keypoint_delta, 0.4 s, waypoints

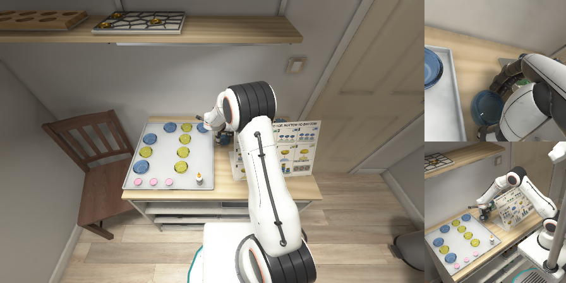R 77 806 691, 1 100 0, 65 -1 76, 76, tips 22 15 177, 34 112 178, 9 113 178, -14 58 82, -30 58 74. Base. Head 0 50. Camera 828, 0 77 64, 100 0 0

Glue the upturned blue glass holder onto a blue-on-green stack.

R499486499512501513492499491t501513499i499493499m500493499r499503497l500501498 B500500500 E499500
